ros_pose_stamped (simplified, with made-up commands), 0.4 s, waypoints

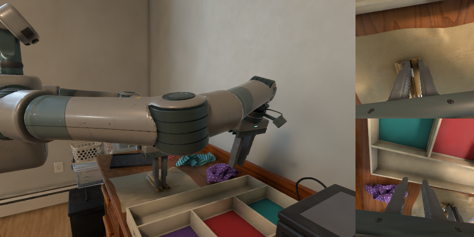R 679 -422 151, 0 26 -96, -100 0 0, 30. L 489 -222 30, 0 0 -100, -100 6 0, 18. Base. Camera 158 -876 423, 52 84 -18, 85 -52 2
right_pose: {position: {x: 0.6791, y: -0.4223, z: 0.1511}, orientation: {x: -0.700, y: 0.702, z: 0.094, w: 0.093}}
right_gripper: {position: 0.0304}
left_pose: {position: {x: 0.4889, y: -0.2216, z: 0.0304}, orientation: {x: 0.684, y: -0.730, z: 0.001, w: 0.001}}
left_gripper: {position: 0.0175}
base: {forward: 0.0000, left: 0.0000, turn_left: 0.000}

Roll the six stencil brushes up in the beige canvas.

right_pose: {position: {x: 0.6789, y: -0.4231, z: 0.1505}, orientation: {x: -0.700, y: 0.701, z: 0.097, w: 0.096}}
left_pose: {position: {x: 0.4888, y: -0.2226, z: 0.0459}, orientation: {x: 0.684, y: -0.730, z: 0.001, w: 0.001}}
